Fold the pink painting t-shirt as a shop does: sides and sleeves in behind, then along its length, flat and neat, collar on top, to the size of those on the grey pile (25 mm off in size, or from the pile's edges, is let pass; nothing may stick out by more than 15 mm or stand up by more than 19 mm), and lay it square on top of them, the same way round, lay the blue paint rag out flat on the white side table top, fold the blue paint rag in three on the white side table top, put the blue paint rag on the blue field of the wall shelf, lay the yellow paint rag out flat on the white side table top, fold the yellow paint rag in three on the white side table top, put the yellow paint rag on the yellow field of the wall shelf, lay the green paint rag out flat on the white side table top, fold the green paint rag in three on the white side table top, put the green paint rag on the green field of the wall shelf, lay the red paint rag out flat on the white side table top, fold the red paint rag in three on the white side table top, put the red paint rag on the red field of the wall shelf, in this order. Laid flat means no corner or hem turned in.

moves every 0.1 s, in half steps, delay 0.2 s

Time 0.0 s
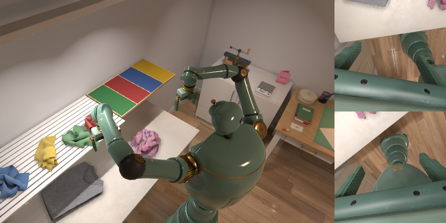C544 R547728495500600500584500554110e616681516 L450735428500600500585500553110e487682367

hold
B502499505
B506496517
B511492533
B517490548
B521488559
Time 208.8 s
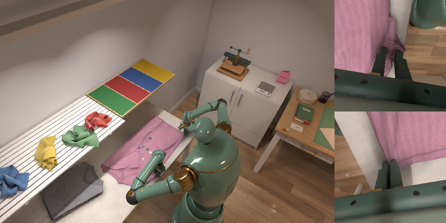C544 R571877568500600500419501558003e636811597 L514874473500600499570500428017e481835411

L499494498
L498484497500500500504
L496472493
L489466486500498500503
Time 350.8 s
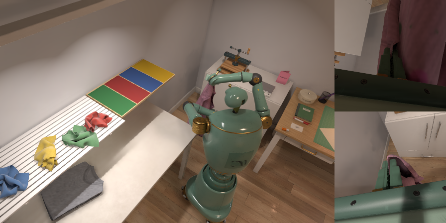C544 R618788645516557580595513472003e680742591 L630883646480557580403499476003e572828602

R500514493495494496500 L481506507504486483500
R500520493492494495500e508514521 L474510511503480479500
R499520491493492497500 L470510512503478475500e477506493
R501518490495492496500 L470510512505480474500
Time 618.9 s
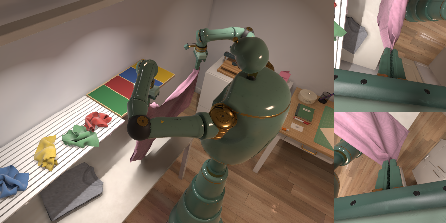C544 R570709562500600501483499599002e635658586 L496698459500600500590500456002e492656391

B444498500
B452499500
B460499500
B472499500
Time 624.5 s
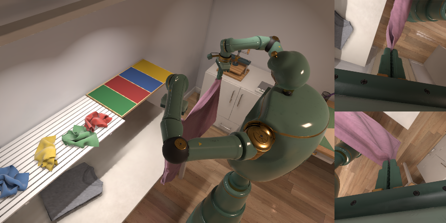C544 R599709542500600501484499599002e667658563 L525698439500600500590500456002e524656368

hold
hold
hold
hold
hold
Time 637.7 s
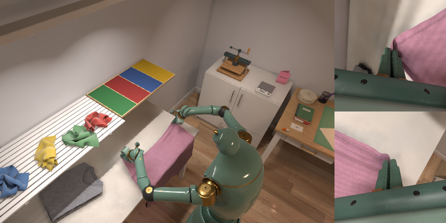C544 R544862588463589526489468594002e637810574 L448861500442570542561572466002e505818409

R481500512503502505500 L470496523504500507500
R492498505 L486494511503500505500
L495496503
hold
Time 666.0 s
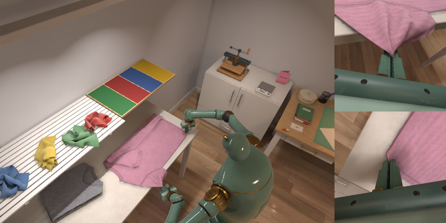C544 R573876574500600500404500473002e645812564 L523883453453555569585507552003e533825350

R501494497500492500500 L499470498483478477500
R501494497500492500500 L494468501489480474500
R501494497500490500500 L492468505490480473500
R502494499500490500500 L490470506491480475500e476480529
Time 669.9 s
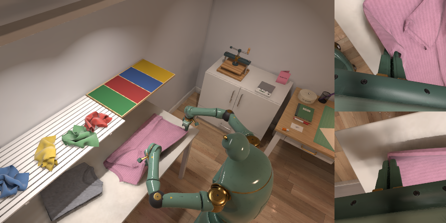C544 R572867574500600500445500417002e644810565 L496844473478596516471477593003e514802393

B513501500
B515501500
B516500500
B518500500
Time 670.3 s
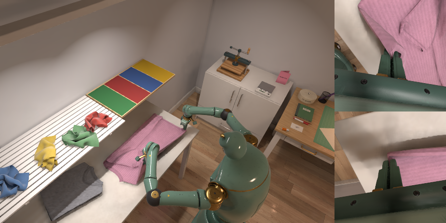C544 R568867576500600500445500417002e641810567 L492844476478596516471478593003e511802395

B519501500
B519501501
B519501501
B519501500
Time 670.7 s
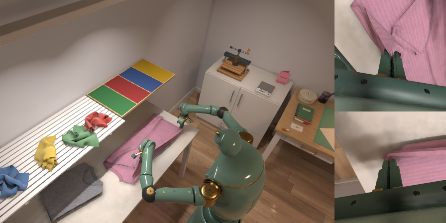C544 R562867581500600500445500417002e635810572 L485844481478596516471478593003e505802400

B519500500
B517500500
B515501500
B513501500
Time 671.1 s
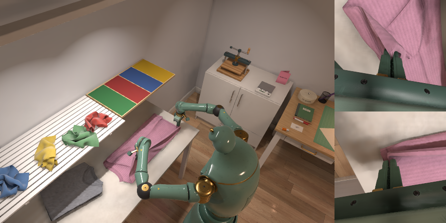C544 R554868586500600500445500417002e626810578 L478845486478596516471478593003e497802405

B511500500
B509500500
L502498499 B506500500
hold
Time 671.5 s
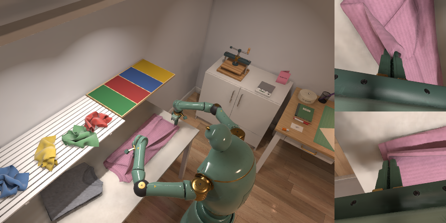C544 R550867589500600500445500417002e622810580 L474844489478596516471478593003e493802408

hold
hold
hold
hold
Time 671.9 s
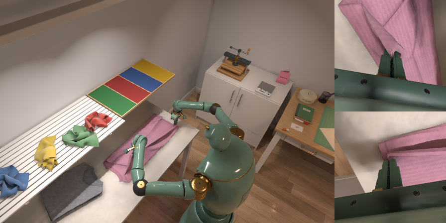C544 R550867589500600500445500417002e622810581 L473844489478596516471478593003e492802409

hold
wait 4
R500500500500494500500 L495502503504496500500
R498502501500488500500 L486508511509492499500
R495504503500482500500 L476514518514486500500
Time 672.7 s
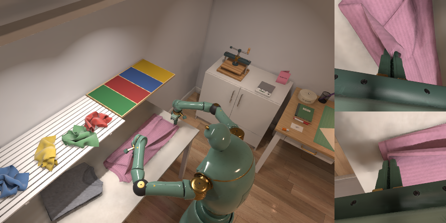C544 R549867589500600500445500417002e622810581 L473844489478596516471478593003e492802409

R494506506500474500500 L469518522519482500500
R494506506501472502500 L464518522523480500500
R496506505501474502500 L465520524523480500500
R496506505500474500500 L467524523521482499500
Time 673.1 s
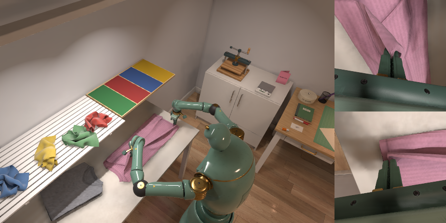C544 R548869590500600499459500409002e620812580 L467848493477594524460468586003e492806409

R494506506502476499500 L469526522519484500500
R494506506502480499500 L469526522517486501500
R494506506500480500500 L469528522516488499500
R496504505500480500500 L469530522516488499500
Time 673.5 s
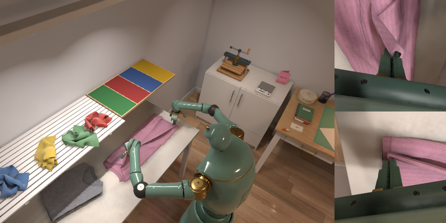C544 R547870591500600500475500403002e619813579 L461853498474590534450458576003e493811409

R496504505501482502500 L469528522517488501500
R497504502501486502500 L476520515513490502500
R498502501500488500500 L485514510508492502500
R501500502 L490506504506496501500
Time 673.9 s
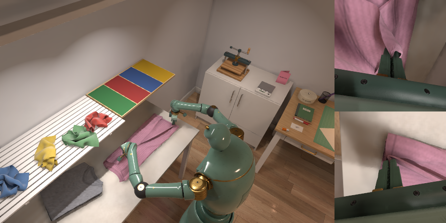C544 R545872593500600500490500400002e617815578 L453860503471586542443449565003e494817412

R501500502
hold
L502498499
hold
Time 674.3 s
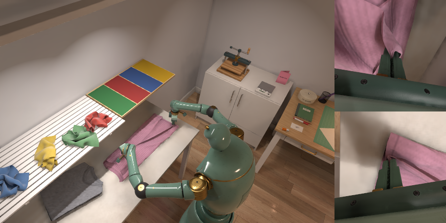C544 R545872593500600500494500400002e617815578 L452862504470584544442447562003e494818412

hold
R503498498 L507490496504498495500
R505496497502502499500 L515482490510496489500
R510492496502504499500 L527474483517494485500
R511490495500506500500 L537468479521494480500
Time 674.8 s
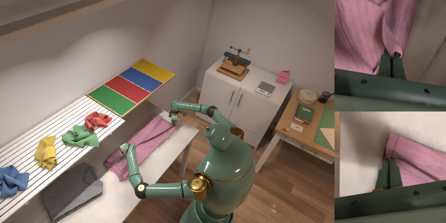C544 R545872593500600500494500400002e617815578 L453860504472584546440447560003e494817410

R510490494500506500500 L541464479521494477500
R512492493500506500500 L543464478523494476500
R511492491500506500500 L541468479522494475500
R511492491500506500500 L541472479518494472500
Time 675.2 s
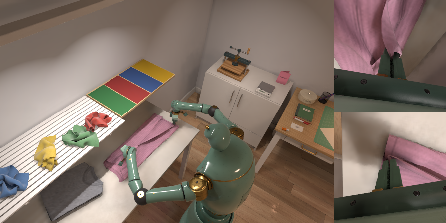C544 R547870592500600500490500401002e619814579 L459855500480581555431448551003e494817402

R509492492500506500500 L543476478517496471500
R510492494500504500500 L545480477516496469500
R512494493500504500500 L546480476514496470500
R512494493500506500500 L546480476514498470500
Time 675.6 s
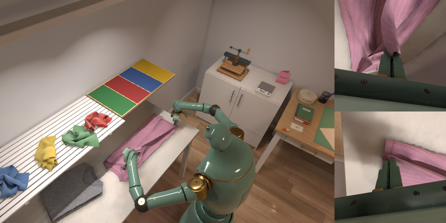C544 R549869590500600500485500401002e622813580 L468849496492575566420456541003e496817392

R510494494500506500500 L545480477513498468500
R508494495500506500500 L543482478513498468500
R507498496 L534484483511498476500
R504498495500502500500 L523488488508498483500
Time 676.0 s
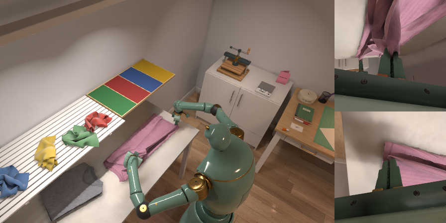C544 R552868589500600500481500402002e625812581 L478844490508567574410474534003e500816381

L512492493
R502498499
hold
hold
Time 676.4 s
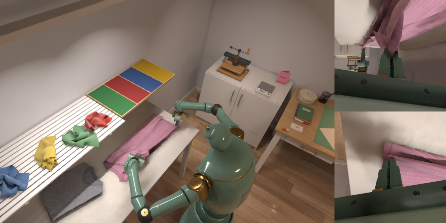C544 R552867588500600500479500402002e625812581 L482842488514562577407481532003e501816378

hold
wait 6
R505498497500502500500 L503490498
R508496495500504500500 L506480494
R512494493500504500500 L510468489501498502500
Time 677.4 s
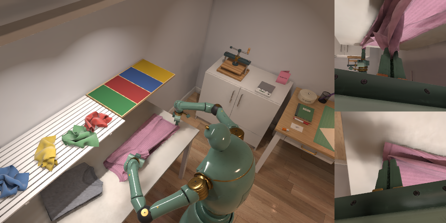C544 R552867588500600500479500402002e625812581 L482842488514562577407481532003e501816378

R515492490499506498500 L512458485500498504500
R518490487499506498500 L511454484500498504500
R519492486500506500500 L514456484500498504500
R521492485500506500500 L517458482500498504500
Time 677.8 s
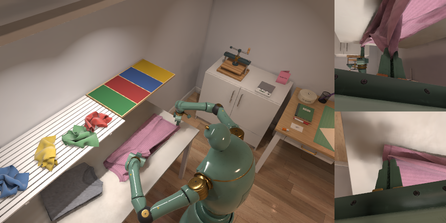C544 R555866586500600500475500403002e628811582 L484835485511562578407479530003e502812375

R520490483499506498500 L520462483500498504500
R518492487499506498500 L517470485
R513494490500504500500 L513478490501500502500
L507488496
